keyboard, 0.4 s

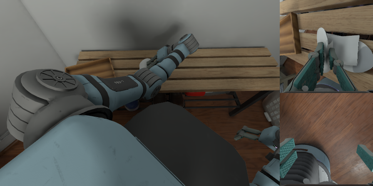R 445 589 90, 0 100 0, 72 0 -69, 120. L 52 550 484, -57 79 23, 82 55 15, 9. Camera 1078, -1 86 50, 100 1 0

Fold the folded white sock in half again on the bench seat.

L> a2 l1 x3
